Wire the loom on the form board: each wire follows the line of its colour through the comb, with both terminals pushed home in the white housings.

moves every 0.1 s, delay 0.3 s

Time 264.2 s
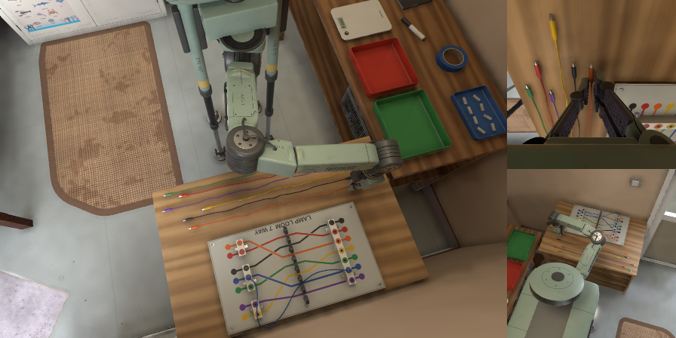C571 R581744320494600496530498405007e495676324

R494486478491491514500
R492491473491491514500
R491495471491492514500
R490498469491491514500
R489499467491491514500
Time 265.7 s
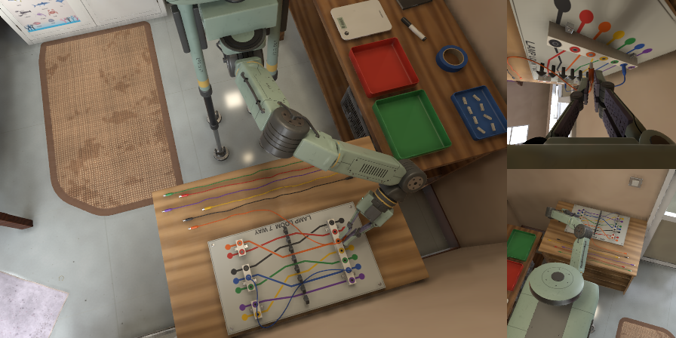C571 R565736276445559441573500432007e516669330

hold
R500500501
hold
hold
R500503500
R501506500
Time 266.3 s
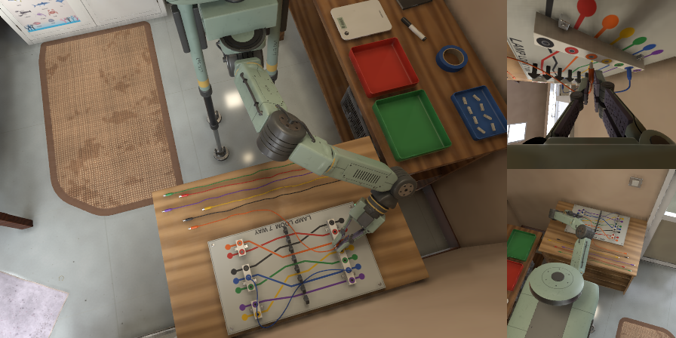C571 R563739274445558441573500432007e515671329

R501507500
R500505500
hold
hold
hold
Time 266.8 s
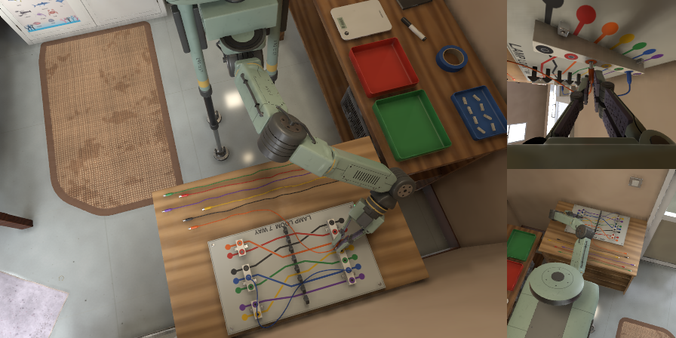C571 R563741273445558441573500432007e515672329

R501503501
R502504502
R502504502
R502504502
hold
hold
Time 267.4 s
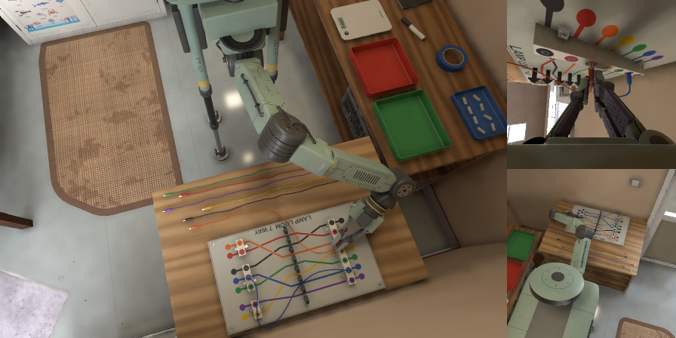C571 R563742274444558440573500432007e515672329

R504503503
R505502505
R506501506
R506501507
R506501507
R505502506
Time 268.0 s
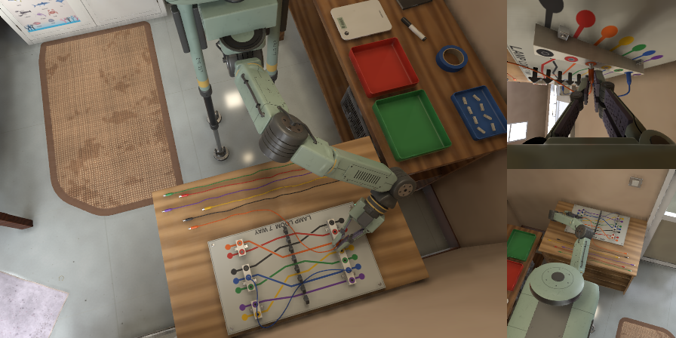C571 R564742274444557440573500432007e516672329

R504502505
hold
R500501501
R499501500
R499503500
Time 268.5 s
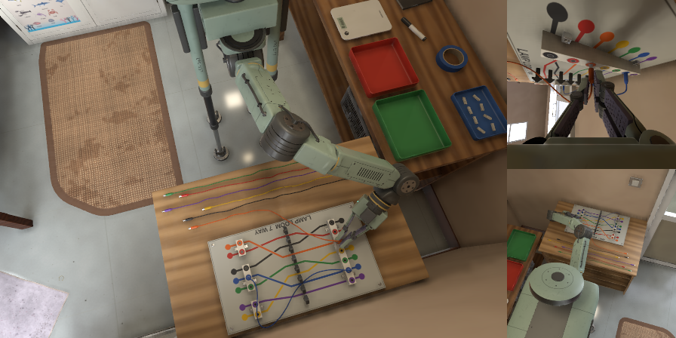C571 R566741276444558440573500432007e517672330

R499504500
R499505500
hold
hold
hold
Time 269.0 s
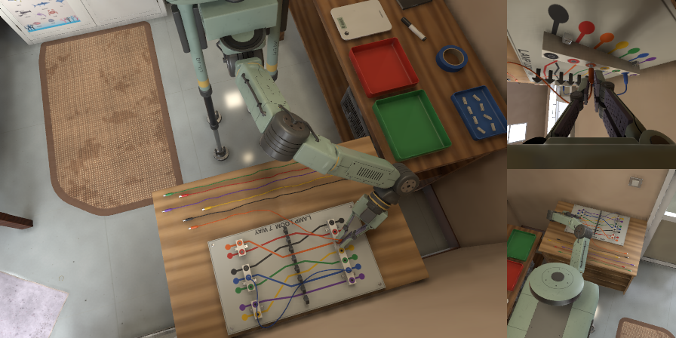C571 R566741276445558440573499432007e517672330

hold
hold
R499507500
R499510500
R499511500
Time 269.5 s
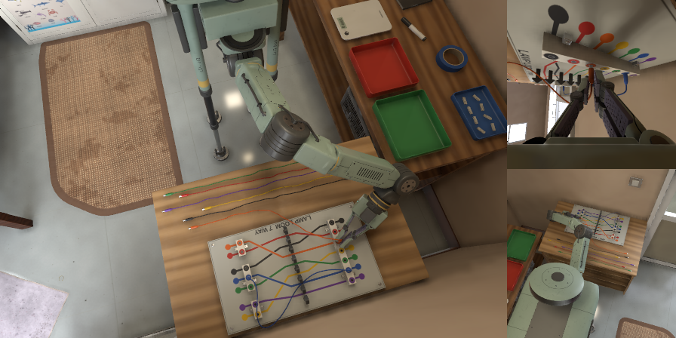C571 R566741276445558440573499432007e517672330

R499512500
R499511500
R499511500
hold
hold
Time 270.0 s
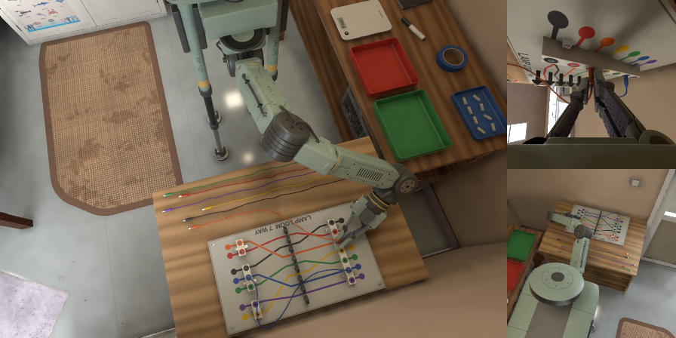C571 R566743276445557440573499432007e518673329

R499506500
R499502500
R499499500
R499498500
hold
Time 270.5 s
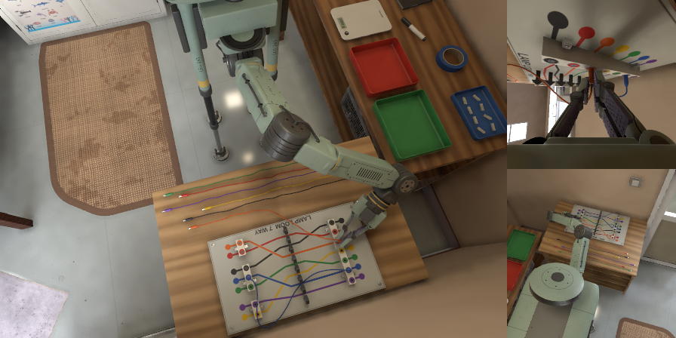C571 R565743277445557440573499432007e518673330

hold
R500500500500500500500
hold
hold
hold
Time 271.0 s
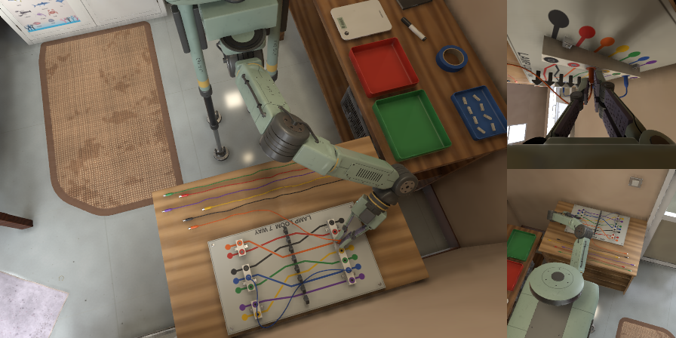C571 R565743276445559440573500432007e517673329

R500500500500500500510
R500500500500500500506
hold
hold
R501497502
R504490505
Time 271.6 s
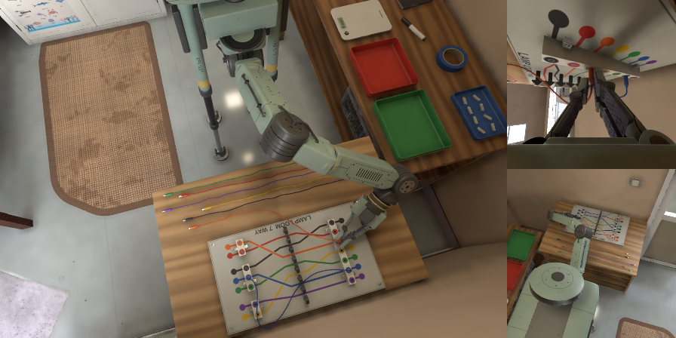C571 R565742276445559440573500432014e517673329

R507484508
R508482509
R507485508
R504492504
hold
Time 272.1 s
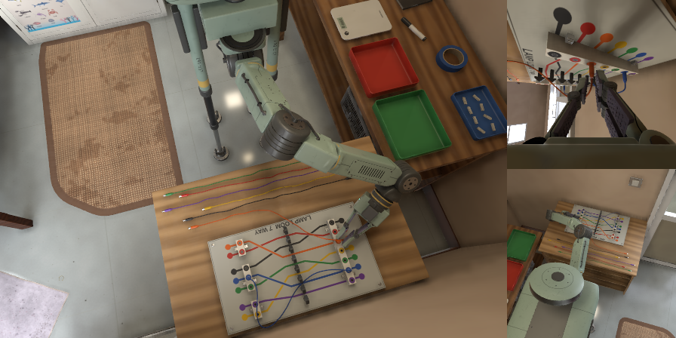C571 R567738279445559440573499432014e518669331

hold
R500500500
R498495500501501499500
R491482501503503496500
R481472502505505492518
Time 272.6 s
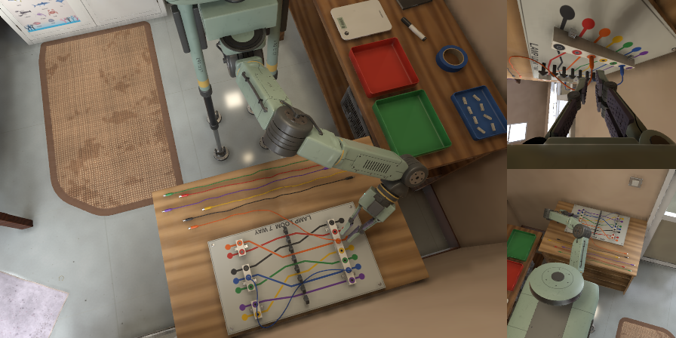C571 R569735280445559440573500432014e518669332

R467472503507507488500
R457481503508508487500e442489495
R449492503508508488500e436498494
R447502503508507489500e437500499
R447506504507507489500e436509500
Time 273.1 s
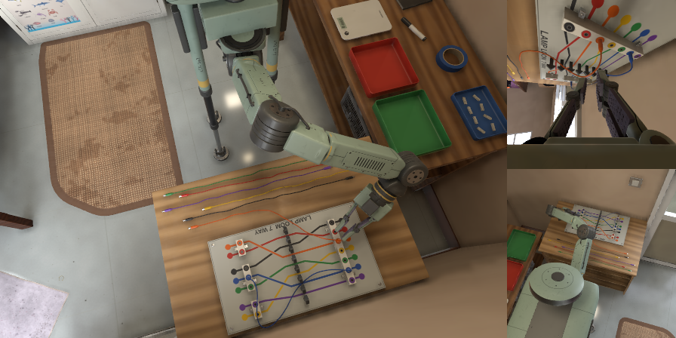C571 R558724281450570450567496426023e500660331

R446506504507507489500e436515503
R447506503507507490500e440511509
R447506504507507490500
R447506504507507490500
R448506503507507490500
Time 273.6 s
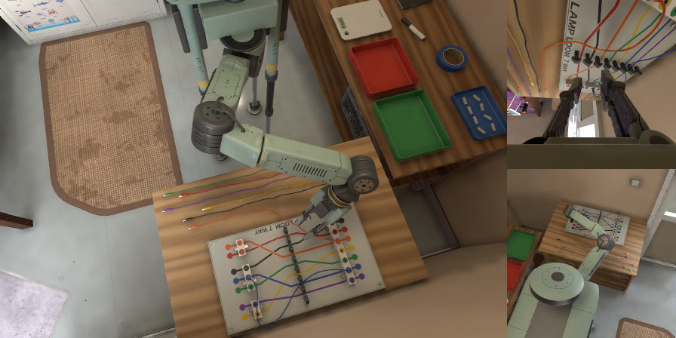C571 R530725283461586466556493418032e465664333

R447506504508507489500
R448505504507506490500
R447506504507507490500
R446506504507507490500
R448506503507506490500
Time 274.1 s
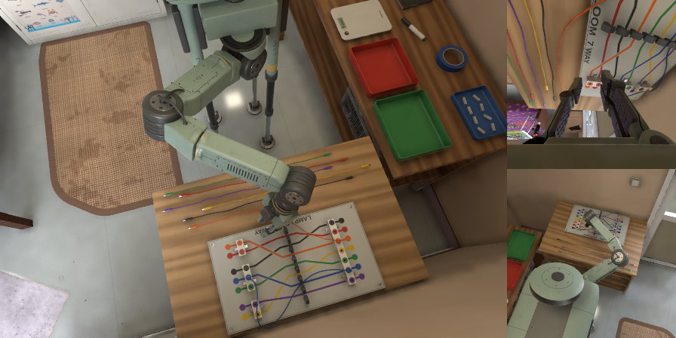C571 R504728285475595480545494411032e441668343

R449507503506506490500e471513529
R449511503506506491500e475512528
R450517504505505493500
R458523503503503496500
R466526502502501498500
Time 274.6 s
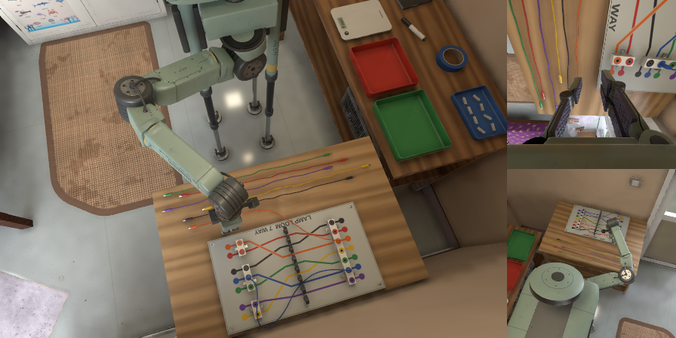C571 R476731287492600494533497406032e421676359

R476523502
R485516501
R493507500
hold
hold
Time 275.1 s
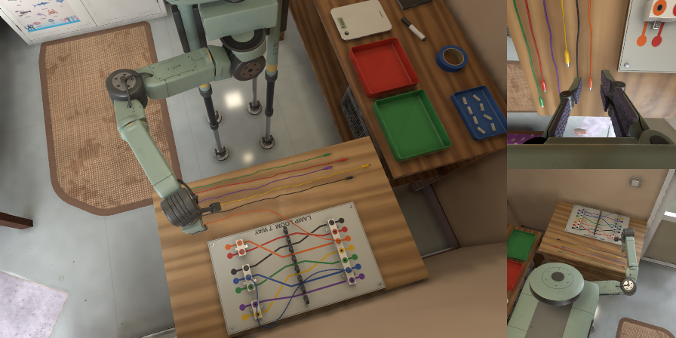C571 R454743289501600500529500404032e412686370

hold
hold
R501509500500502500482
R501518499500503500500
R500520499500503500500
R500517500
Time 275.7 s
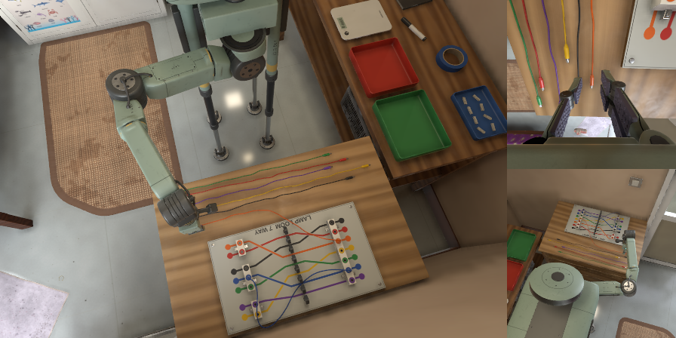C571 R453744289500600500528500404031e412686370

R500514500
R500512500
R500507500
hold
hold
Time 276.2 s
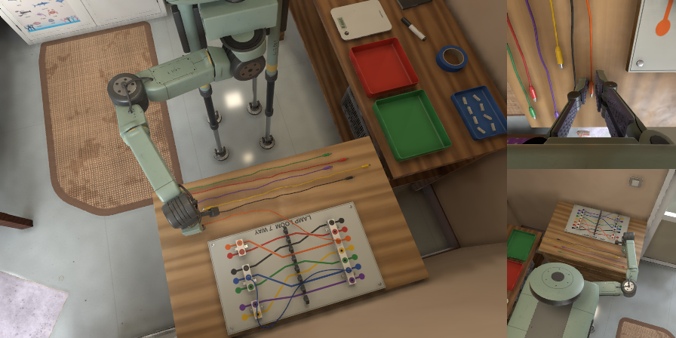C571 R453753289500600500525500403014e411690369

R500501500500500500486
hold
hold
R500500500
hold
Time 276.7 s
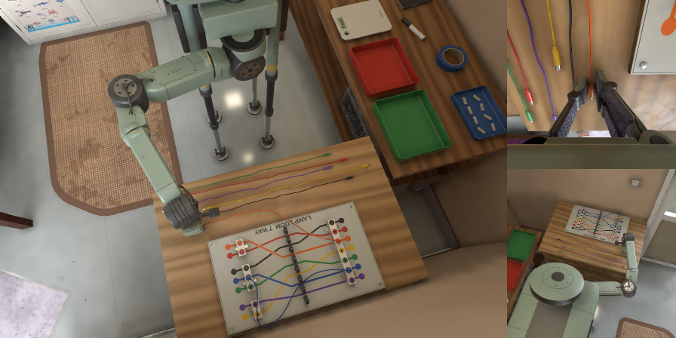C571 R453755289500600500525500403012e411691369

hold
hold
hold
hold
hold
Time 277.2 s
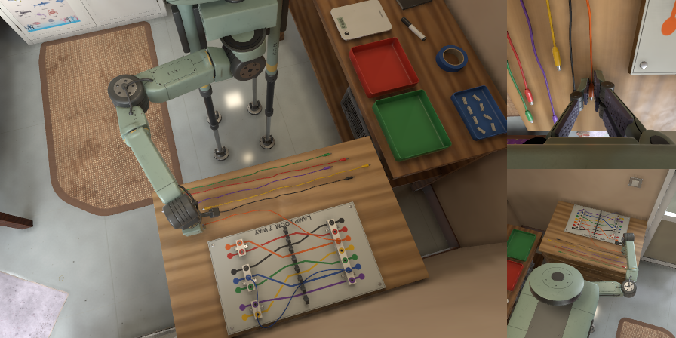C571 R453755289500600500525500403007e411691369

R503489500
R506478503500501499500
R512473513500502496500
R517474524500503492500
R521474533501503489500
R524473538502504487500
R524470539502505486500
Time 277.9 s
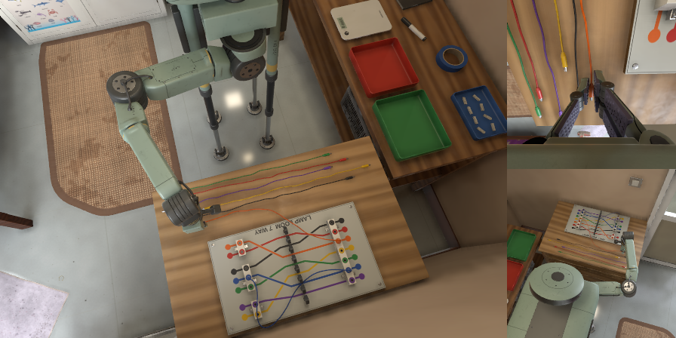C571 R456747291503600500523499403007e411688371

R522466537502505485500
R517461534502505484500
R511456529503505483500
R505451523503505482500
R500448517502505482500
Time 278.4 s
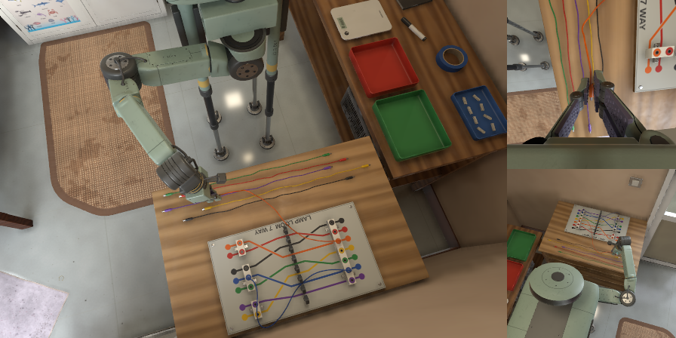C571 R469729312528596500514495401007e404688389

R497446514502506483500
R495445513502506483500
R495446512502505483500e499497512
R494446511502505483500
R492446504502505483500
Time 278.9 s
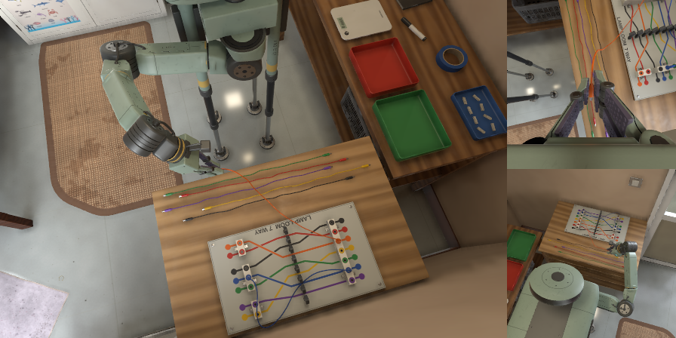C571 R470705322553585498504496400007e402689398

R489450494502505484500
R484468475501503489500
R481485458500502494500e506492471
R481496449
R483500447
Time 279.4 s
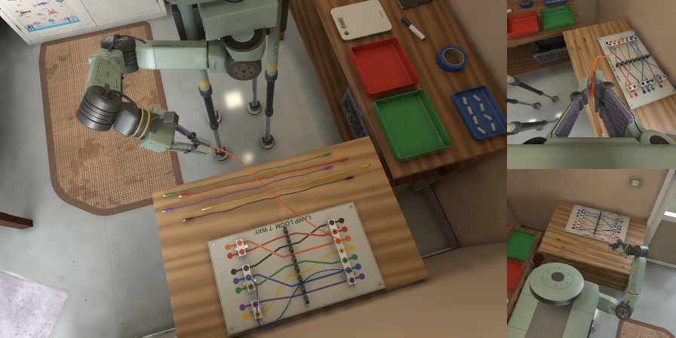C571 R465674324576564494493499400007e402687398

R486501445
R488502444
R492502444500503501500
R496502444500506501500
R501502443499510501500
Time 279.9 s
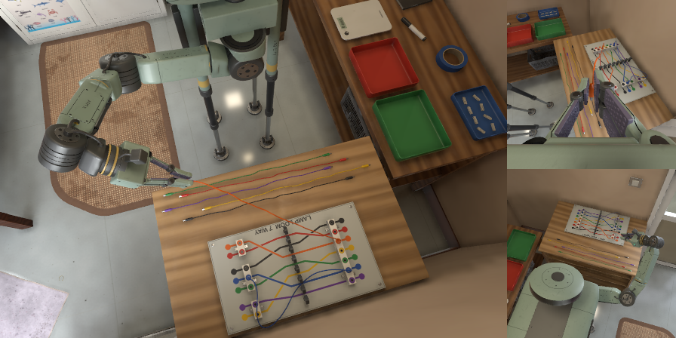C571 R457672300579561494492500400007e407683381

R504503443499513500500e523489470
R508504447499514500500
R511505455499514501500
R516509470499511500500
R520513486500506500500
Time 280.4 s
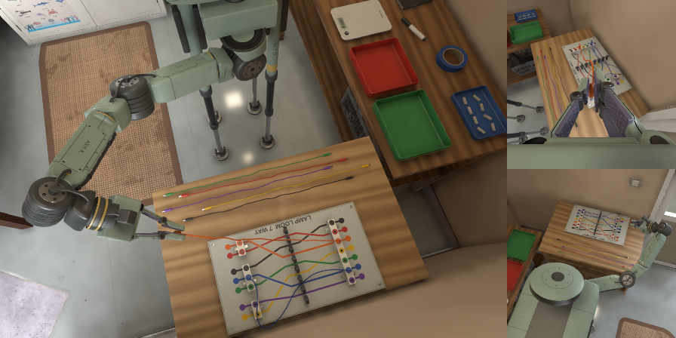C571 R456673270578561485481501402007e421677359

R520514496500503500500
R518512501
R510507502
R503503501
hold
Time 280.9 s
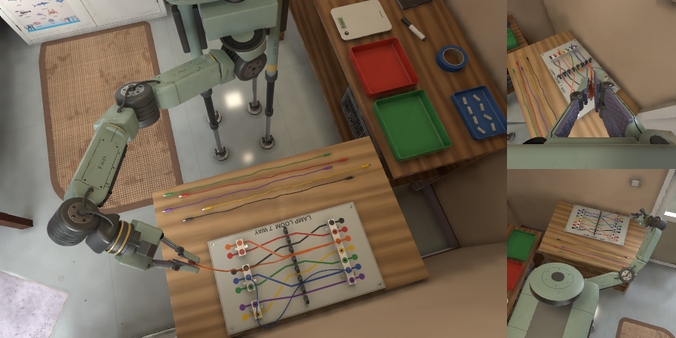C571 R465678257574562473466500406007e423678355

hold
hold
hold
R503504506
R507509512
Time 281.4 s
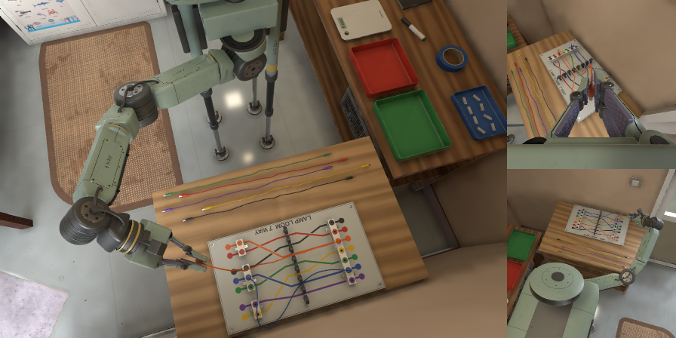C571 R467680258574562473466500406007e422680356

R511515511
R515520507500499500500
R517521504500496500500
R517519503500493500500
R515516502500491500500
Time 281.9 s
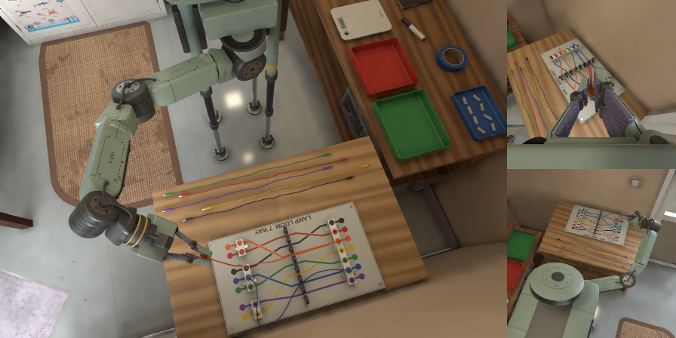C571 R471684262574562473466500406007e417684361

R513512502500491500500
R512510502500490500500
R511509501500490500500
R509509501500491500500
R508507501500493500500
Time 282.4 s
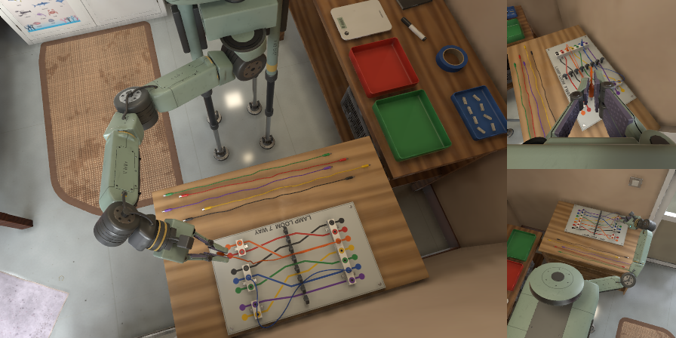C571 R479693263577561483479500402007e420689356

R505503501
hold
hold
hold
R504502489500500498500
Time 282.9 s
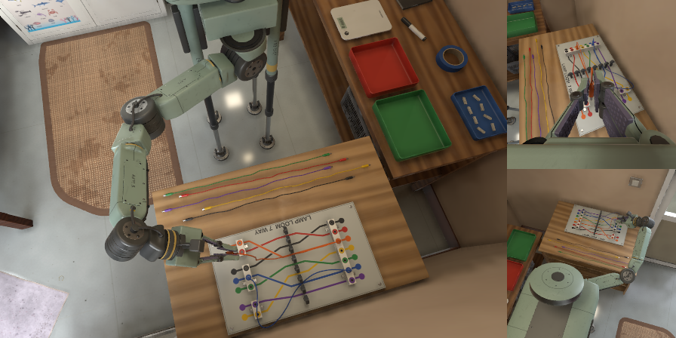C571 R483697264579561493491500400007e423691352

R508503478500500496500
R513506466500500494500
R517506459499500493500
R526509459499500493500
R533513464499501495500
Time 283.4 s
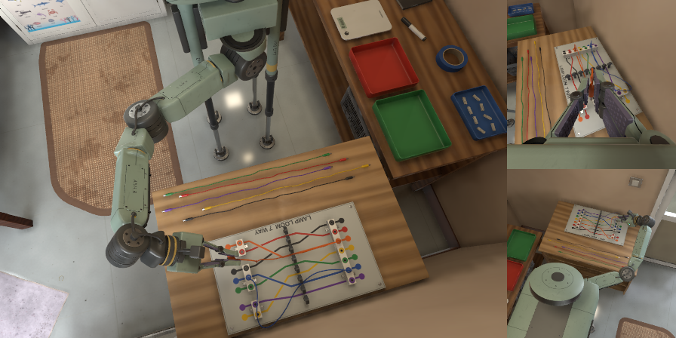C571 R485697259580559493492500400007e427691348

R536521477499501497500
R532527492
R510529513e474522514
R488530529
R477530538
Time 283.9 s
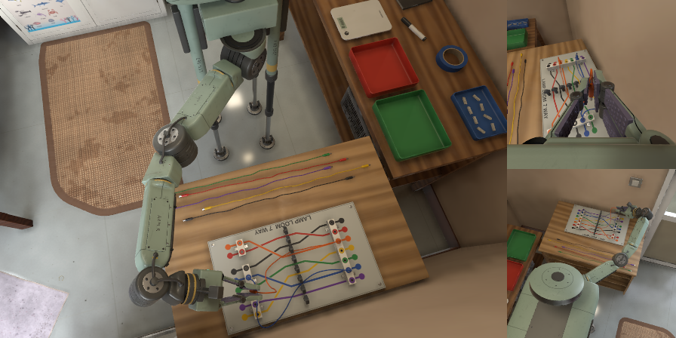C571 R501705240586550493492500400007e446697332

R477529539
R479531540
R482530541
R488528540e474519536
R493528535
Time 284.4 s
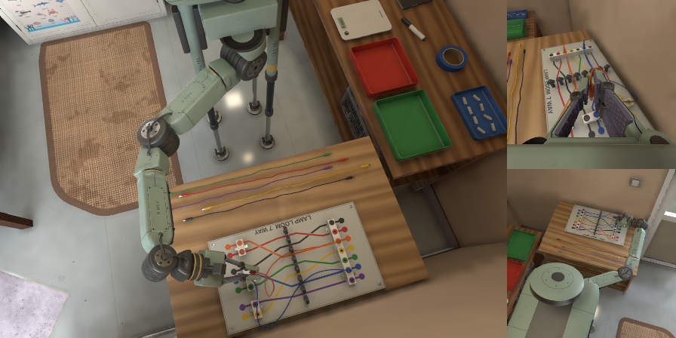C571 R496720254586550492491499400007e428708346

R496526524
R496525514
R497516506
R498507502
hold
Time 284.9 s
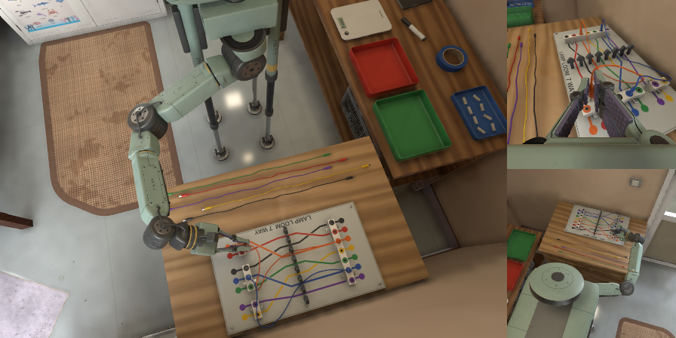C571 R490736273586550492491500400007e415721365

R500501500
hold
hold
R500502500
R500504500
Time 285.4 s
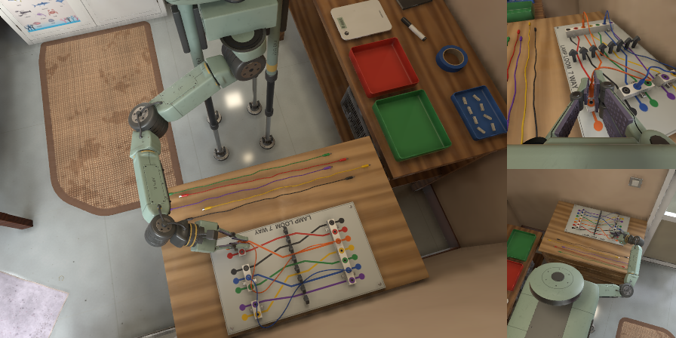C571 R489739274586550493492500400007e415722365

R500506500
R499505500
hold
R500502500
hold
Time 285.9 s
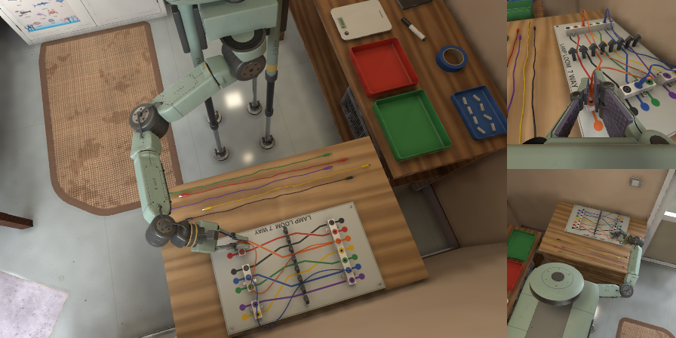C571 R489741274586550493492500400007e415723366

hold
R499503500
R498504500
R498504500
R497504500
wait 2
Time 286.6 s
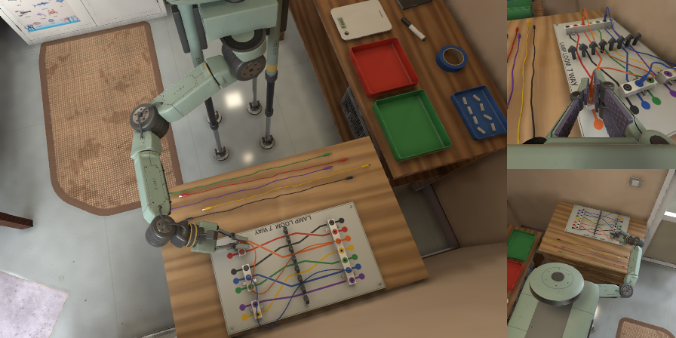C571 R489742274587549492492500400007e415724366

R495503500
R493502499
R492502500
R493502500
R493502501
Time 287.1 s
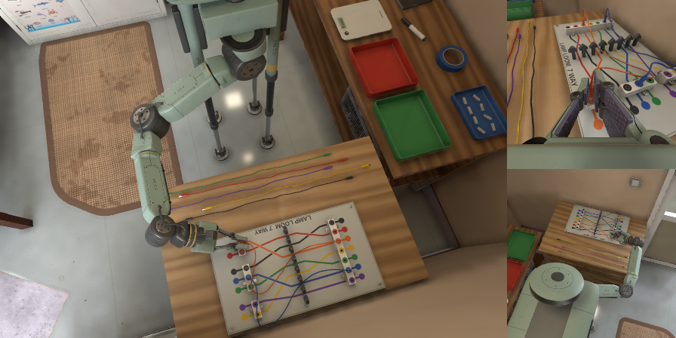C571 R488742274587549492492499400007e415724366

R493502501
hold
R496501500
R499500500
R501500500
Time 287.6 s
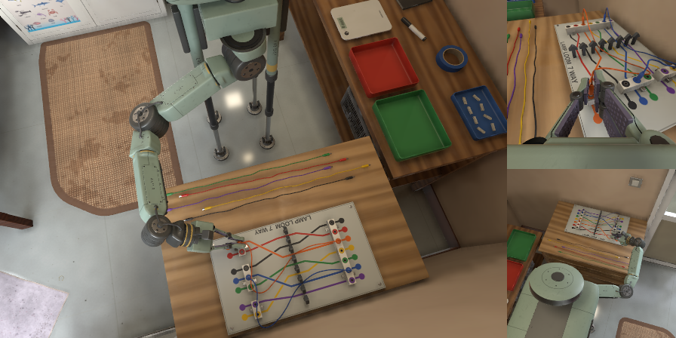C571 R486741274587549492492500400008e415724367

R501501500
R501504500
hold
hold
hold
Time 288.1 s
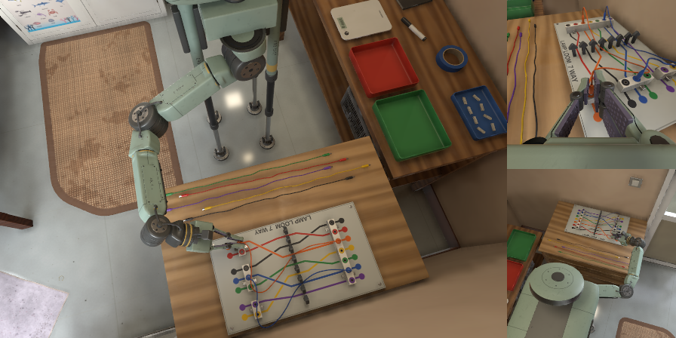C571 R485741274586550492491500400007e415723367

R501507500
R501510500
R501511500
R501511500
R501511500
R501513500
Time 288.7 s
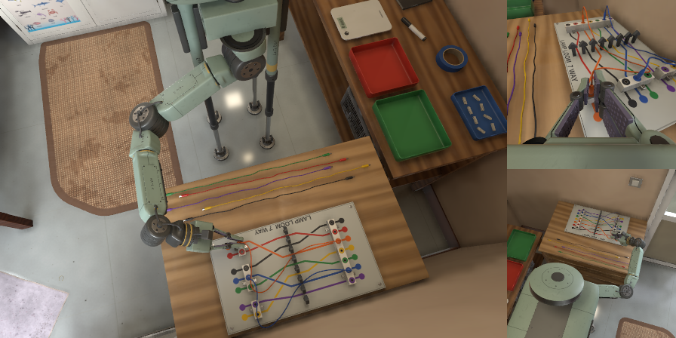C571 R485743274587549492491499400007e415724367

hold
hold
hold
R501506500
R501501500
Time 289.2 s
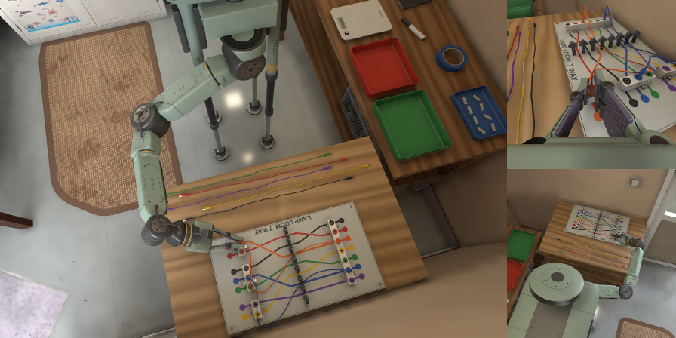C571 R485743274587548492491499400008e415725367

R501499500
R500497500
hold
hold
R500500500
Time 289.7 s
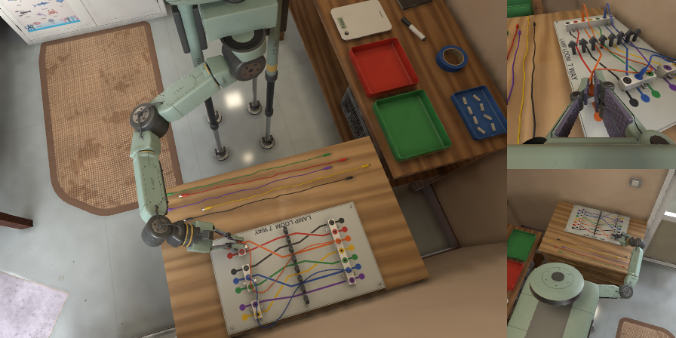C571 R486743274586550493491500400007e415724367

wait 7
R500500500500500500510
R500500500500500500506
hold
hold
R499499500
